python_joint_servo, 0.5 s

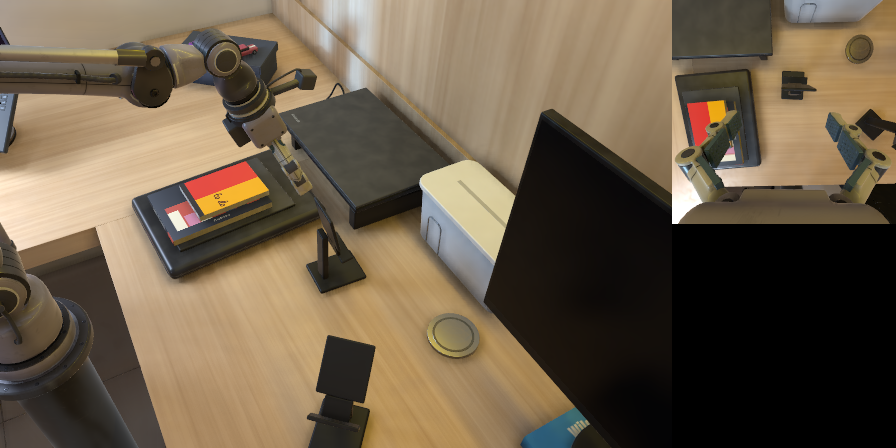R joints -5 -3 109 -3 68 8, 442 31 259, 38 -1 -93, -4 -100 -1, 106. Camera 174 -624 839, 33 62 -71, 89 -47 1
arm.servo_j([-0.095, -0.058, 1.900, -0.049, 1.187, 0.144])
arm.gripper.move(0.106)

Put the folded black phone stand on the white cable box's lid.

arm.servo_j([-0.024, 0.012, 2.226, -0.050, 0.961, 0.097])
